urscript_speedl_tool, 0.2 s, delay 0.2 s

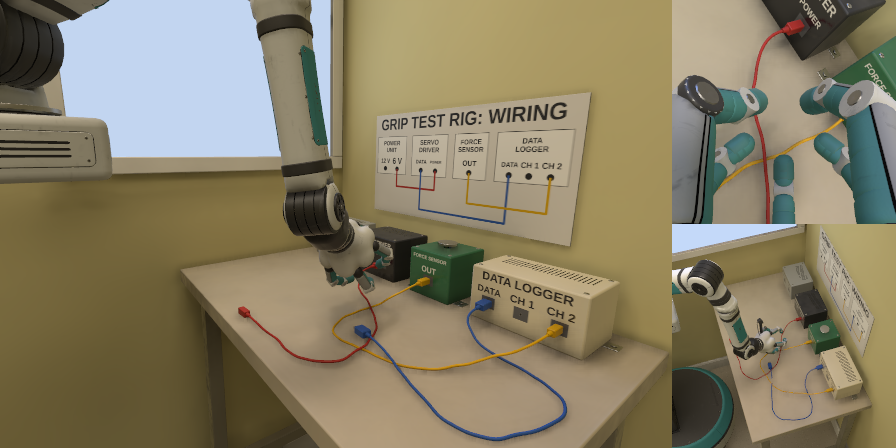R 54 222 690, 33 57 75, 78 28 -56, 51, tips 0 -33 146, 31 -10 147, 20 27 147, -20 27 147, -32 -10 147. Camera 315, 0 20 98, 100 -1 0

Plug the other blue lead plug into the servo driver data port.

speedl(in_tool([-0.107, 0.068, -0.119, 0.67, -0.54, -0.81]), a=5)
rq_move(173)
set_thumb([0.000, 0.000, 0.000])
set_index([0.000, 0.000, 0.000])
set_middle([0.000, 0.000, 0.000])
set_ring([0.000, 0.000, 0.000])
set_little([0.000, 0.000, 0.000])
